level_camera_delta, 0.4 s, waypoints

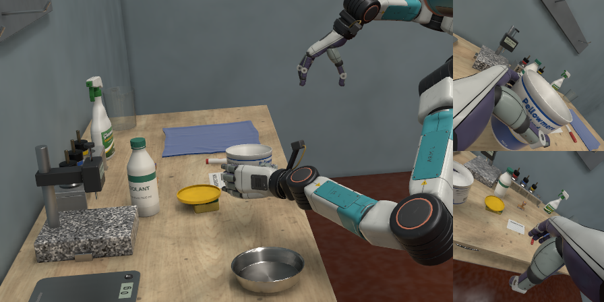R 220 428 1793, 0 100 0, -97 0 25, 89, tips 15 -4 122, 21 99 120, 4 100 123, -12 100 119, -29 98 100. L 5 562 1537, -11 17 98, 99 6 10, 93, tips 13 16 120, 20 -100 120, 3 -94 124, -13 -95 121, -28 -102 98. Camera 714, -2 32 95, 100 7 0

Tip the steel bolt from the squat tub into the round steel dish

R520496513500506500501t500500500i500500500m500500500r500500500l500500500 L479492407492493507490t502475503i500528503m501523497r500503500l500500500
